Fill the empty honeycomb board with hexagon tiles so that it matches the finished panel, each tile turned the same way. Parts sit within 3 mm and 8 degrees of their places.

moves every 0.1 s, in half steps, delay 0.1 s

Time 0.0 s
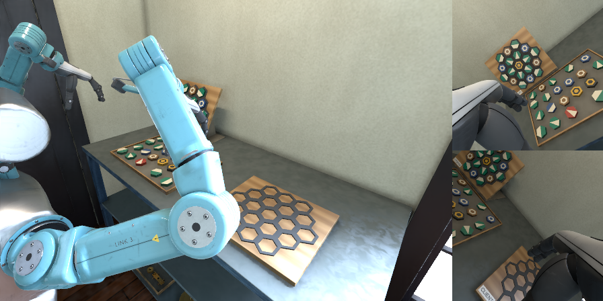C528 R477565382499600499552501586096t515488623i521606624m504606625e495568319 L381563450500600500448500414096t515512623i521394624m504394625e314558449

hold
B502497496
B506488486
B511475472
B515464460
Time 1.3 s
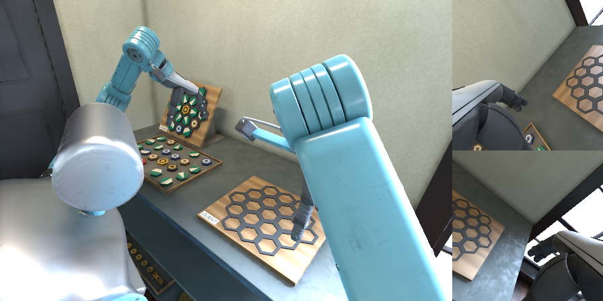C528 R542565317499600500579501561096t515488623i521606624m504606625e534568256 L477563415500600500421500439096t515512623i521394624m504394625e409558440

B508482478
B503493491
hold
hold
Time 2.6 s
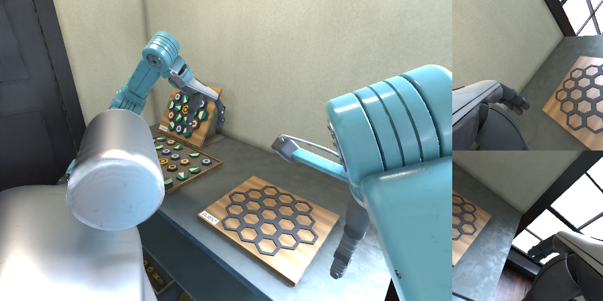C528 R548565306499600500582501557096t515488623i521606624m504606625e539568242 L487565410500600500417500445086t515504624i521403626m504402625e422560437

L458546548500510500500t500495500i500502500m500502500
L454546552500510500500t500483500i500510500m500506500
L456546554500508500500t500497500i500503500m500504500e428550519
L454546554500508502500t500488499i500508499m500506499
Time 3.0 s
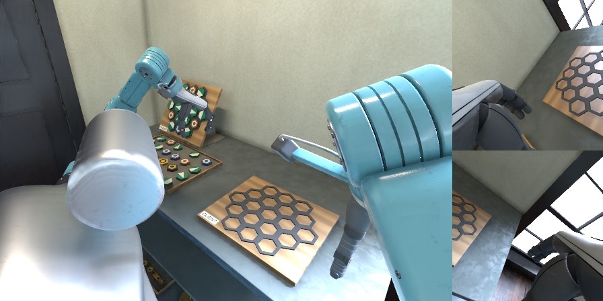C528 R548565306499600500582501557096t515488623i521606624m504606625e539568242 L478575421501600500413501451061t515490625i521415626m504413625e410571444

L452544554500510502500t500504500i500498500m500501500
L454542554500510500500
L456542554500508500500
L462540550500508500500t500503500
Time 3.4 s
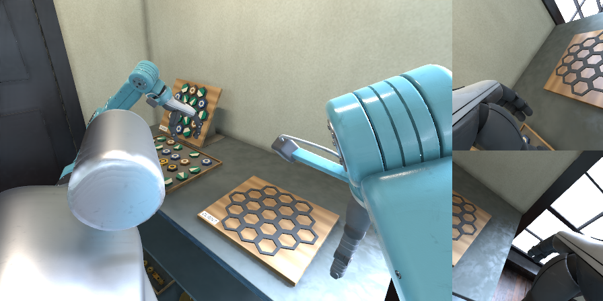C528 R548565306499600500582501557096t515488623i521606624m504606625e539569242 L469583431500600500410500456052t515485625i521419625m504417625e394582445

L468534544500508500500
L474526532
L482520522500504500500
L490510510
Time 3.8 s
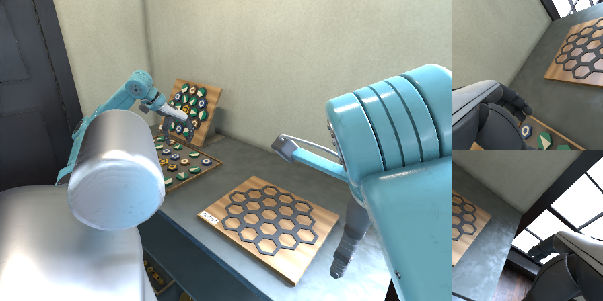C528 R548565306499600500582501557096t515488623i521606624m504606625e539569242 L460592441501600500408501462057t515489625i521417626m504417625e382589443

L496502504
L500500500
hold
L500502502
L494508508
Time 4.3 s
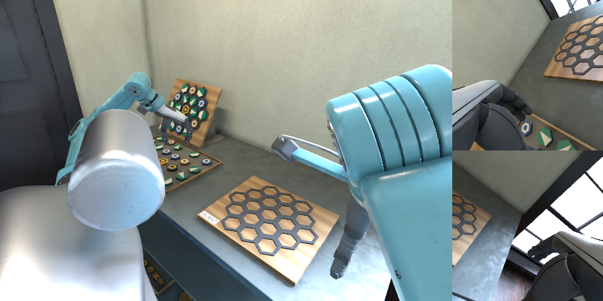C528 R548565306499600500582501557096t515488623i521606624m504606625e539569242 L459593443501600500407501463057t515489625i521417626m504417625e380590443

L486518518500502500500
L474530530500506500500
L468540540500508502500
L462548546500510502500
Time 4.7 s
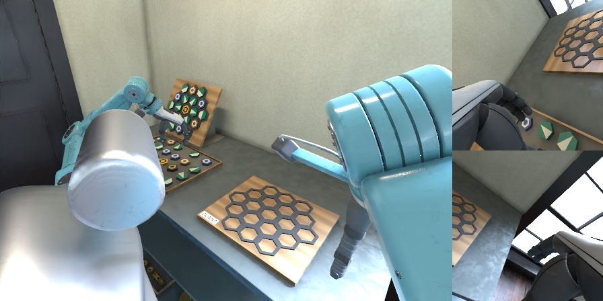C528 R548565306499600500582501557096t515488623i521606624m504606625e539569242 L455598448500600500406500466057t515489625i521417626m504417625e375593441

L460552550500510500500
L458552552500510500500
L458552552500510500500
L458552552500510500500
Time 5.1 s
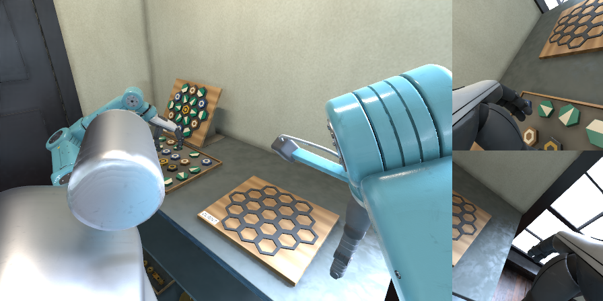C528 R548565306499600500582501557096t515488623i521606624m504606625e539569242 L446609458500600500404500473057t515489625i521417626m504417625e365597435

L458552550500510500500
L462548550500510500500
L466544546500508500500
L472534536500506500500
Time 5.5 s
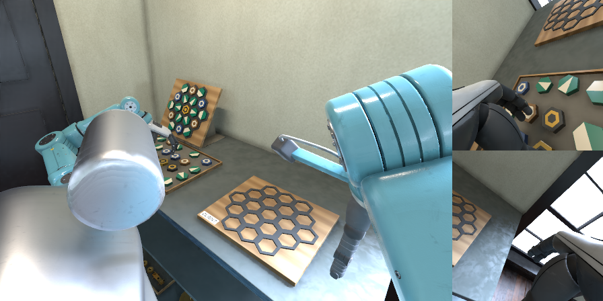C528 R548565306499600500582501557096t515488623i521606624m504606625e539569242 L437620469500600500402500480057t515489625i521417626m504417625e359598430

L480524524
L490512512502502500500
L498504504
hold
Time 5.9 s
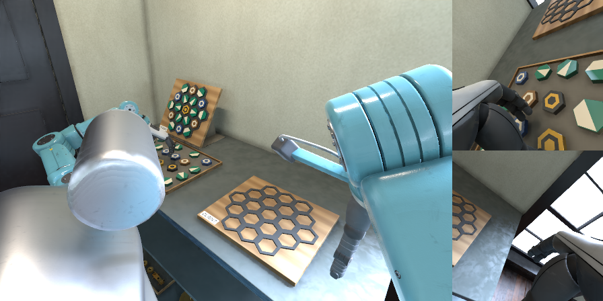C528 R548565306499600500582501557096t515488623i521606624m504606625e539569242 L434624473500600500401500483057t515489625i521417626m504417625e358598429

hold
hold
L496502498
L490502496
L488504496e494508496
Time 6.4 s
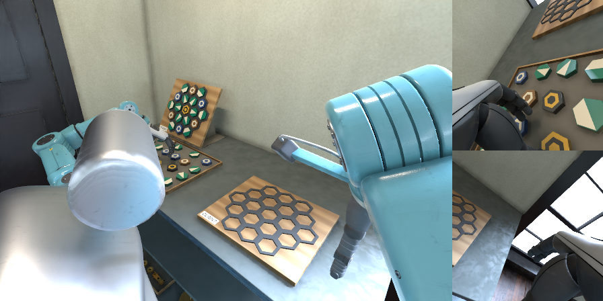C528 R548565306499600500582501557096t515488623i521606624m504606625e539569242 L433625473500600500402500483057t515489625i521417626m504417625e358598429

L490504496
L490502496498500500500
L490504496
L490504498500498500500
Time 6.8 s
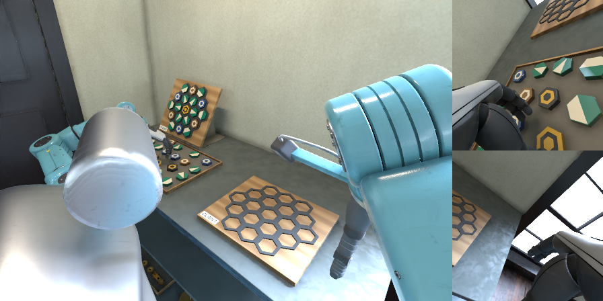C528 R548565306499600500582501557096t515488623i521606624m504606625e538568241 L431625472500600499402500483057t515489625i521417626m504417625e356599427

L490504496
L490506496
L492506496
L492506496
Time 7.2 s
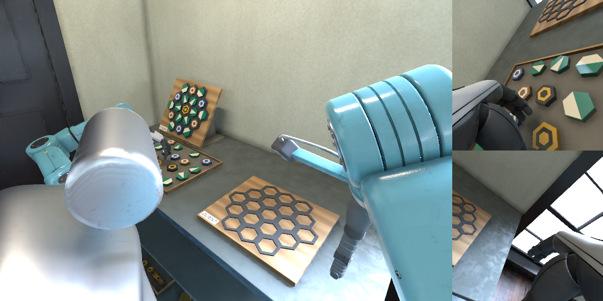C528 R548565306499600500582501557096t515488623i521606624m504606625e538568241 L429627472500600500402500482057t515489625i521417626m504417625e354600425

L492506496
L494508498
L496510500
L498510500
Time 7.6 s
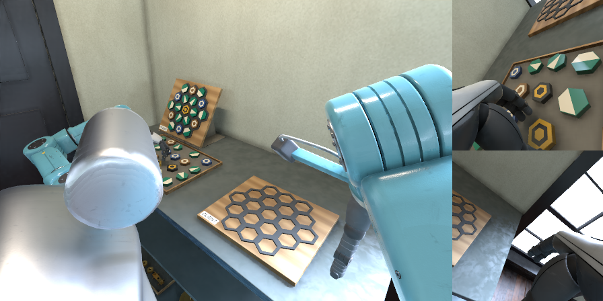C528 R548565306499600500582501557096t515488623i521606624m504606625e538568241 L427628471500600500402500482057t515489625i521417626m504417625e353600424

L500510500
L500512500
L500512502
L500510502
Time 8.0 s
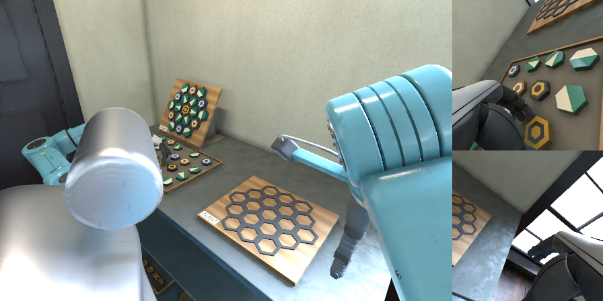C528 R548565306499600500582501557096t515488623i521606624m504606625e538568241 L427631471500600500402500482057t515489625i521417626m504417625e352600423

L502508500
L500506500
hold
L500502500
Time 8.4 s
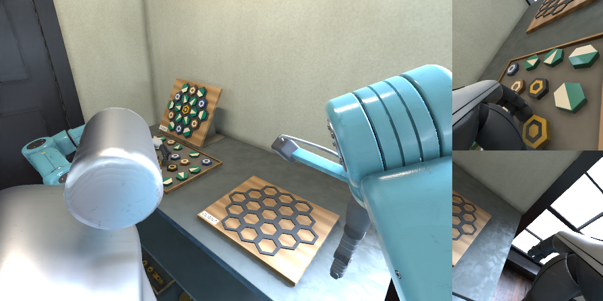C528 R548565306499600500582501557096t515488623i521606624m504606625e538568241 L427632471500600500402500482057t515489625i521417626m504417625e352600423

L500504498
L500504500
L500502500
L500502500
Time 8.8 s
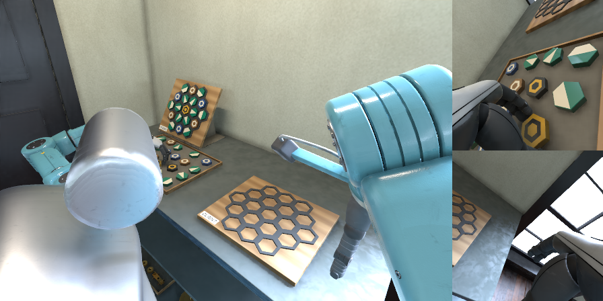C528 R548565306499600500582501557096t515488623i521606624m504606625e538568241 L427633471500600500402500482057t515489625i521417626m504417625e352600423

L500504500
hold
L500502500
L500502500
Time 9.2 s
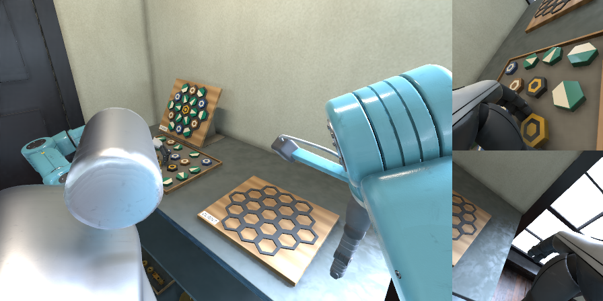C528 R548565306499600500582501557096t515488623i521606624m504606625e538568241 L427633471500600500402500482057t515489625i521417626m504417625e352600423

L500504500
L500504500
L500504500
hold
L500500500
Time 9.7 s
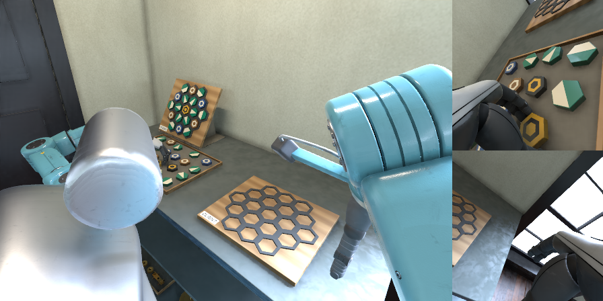C528 R548565306499600500582501557096t515488623i521606624m504606625e538568241 L427634471500600500402500482057t515490625i521417626m504417625e352600423

hold
hold
Li500499499
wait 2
L498498500
L498496502i500500501
L500496502
L500498500
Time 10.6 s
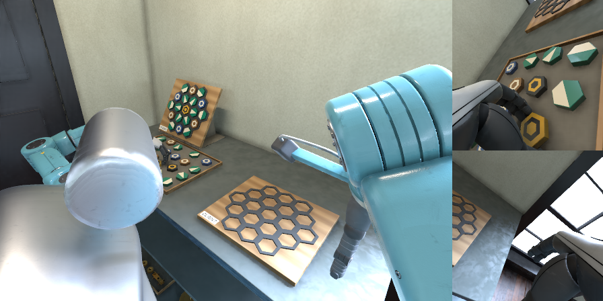C528 R548565306499600500582501557096t515488623i521606624m504606625e538568241 L427633471500600500402500482058t515490625i521416625m504417625e352600423

Li500501500
hold
Lt500498500i500502500m500503500
L502500498t500495500i500505500m500505500
Lm500505500
L500500498t500496500i500505500m500505500
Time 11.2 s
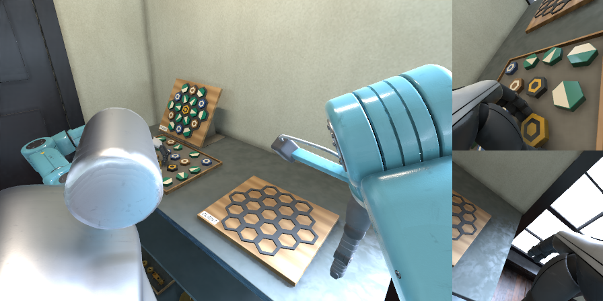C528 R548565306499600500582501557096t515488623i521606624m504606625e538568241 L427633471500600500402500482052t515487625i521420626m504420625e352600423

Lt500496500i500505500m500505500
Lt500496500i500506500m500505500
Lt500496500i500506500m500505500
Lt500501500i500506500m500505500
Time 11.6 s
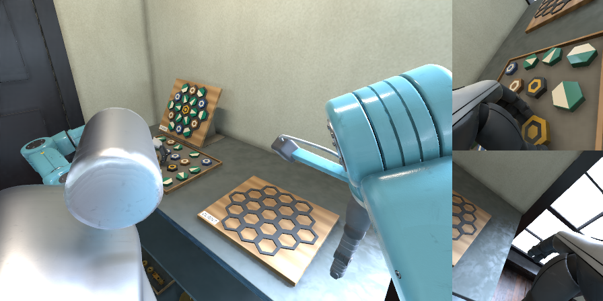C528 R548565306499600500582501557096t515488623i521606624m504606625e538568241 L427633471500600500402500482042t515483625i521426626m504426625e352600423

Lt500497499i500502499m500501499
Lt500490498i500504499m500501499
Lt501484497i500506498m500502499
Li500508498
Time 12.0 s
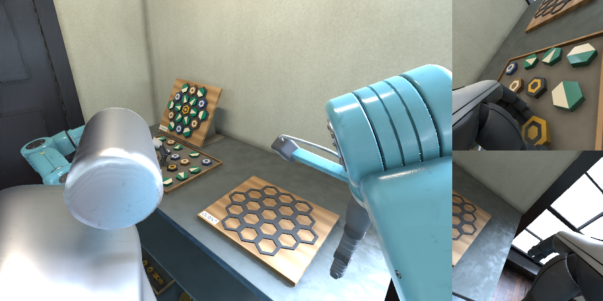C528 R548565306499600500582501557096t515488623i521606624m504606625e538568241 L427633471500600500402500482040t515482624i521427625m504427625e352600423

Li500509498m500505499
Lt501487498
L500498500
L500492500
L502484500
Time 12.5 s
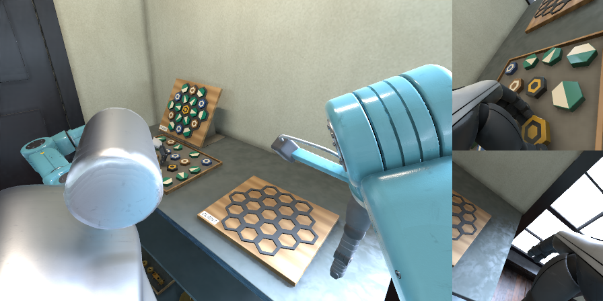C528 R548565306499600500582501557096t515488623i521606624m504606625e538568241 L427633471500600500402500482039t515481624i521427625m504427625e352600423

L502474500
L502470500
L510474494
L520480488
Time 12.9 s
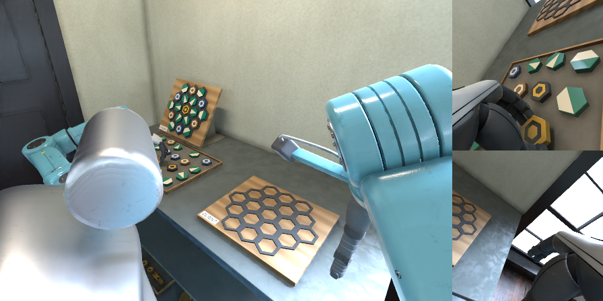C528 R548565306499600500582501557096t515488623i521606624m504606625e538568241 L427628471500600500402500482039t515482624i521427625m504427625e353600424

L530486478
L540490470
L552490464500498500500
L564490457500496500500
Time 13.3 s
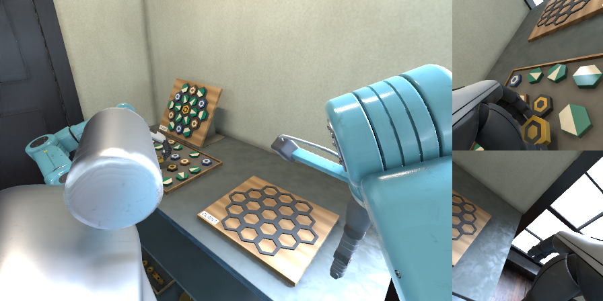C528 R548565306499600500582501557096t515488623i521606624m504606625e538568241 L434625466500600500402500482039t515482624i521427625m504427625e355599426

L574494449
L581496443500498500500
L585494439
L587490439500498498500
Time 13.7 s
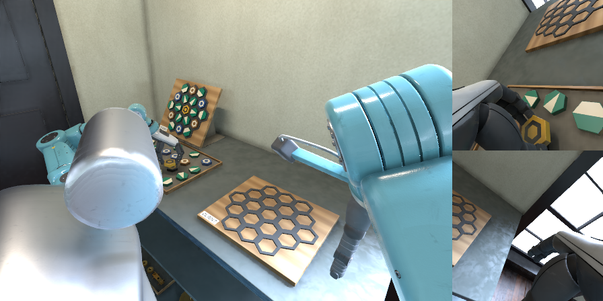C528 R548565306499600499582501557096t515488623i521606624m504606625e538568241 L449623456499600500402499480039t515482624i521427625m504427625e361597432

L585494441500496498500
L585498443
L585498443498498500500
L583498443498496500500e586484535
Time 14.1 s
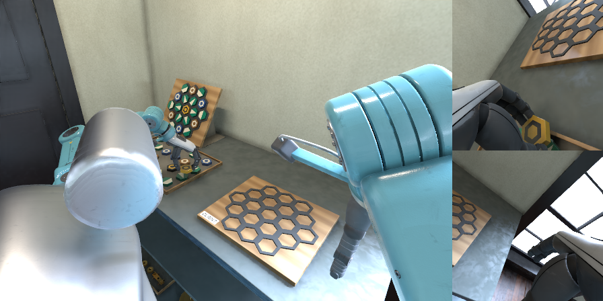C528 R548565306499600499582501557096t515488623i521606624m504606625e538568241 L468622443500600500403500478039t515482624i521427625m504427625e375595441

L583498443
L585498443502498498500
L587504443500498498500
L587504443500496500500
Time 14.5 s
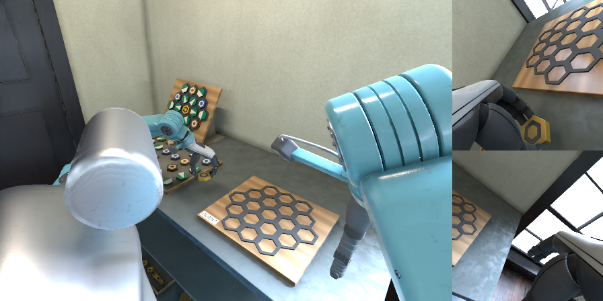C528 R548565306499600499582501557096t515488623i521606624m504606625e538568241 L486622431500600500403500476039t515482624i521427625m504427625e395592447

L585502441
L583500441500498498500e602482491
L583502441500498498500
L583504441500496498500
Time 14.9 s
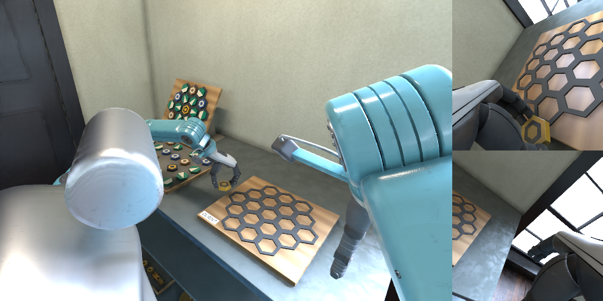C528 R548565306499600499582501557096t515488623i521606624m504606625e538568241 L504622418499600500404499473039t515481624i521427625m504427625e418590448

L583508441t502487498
L581510443500498500500
L574508447500498500500e582492461
L568506453500498498500
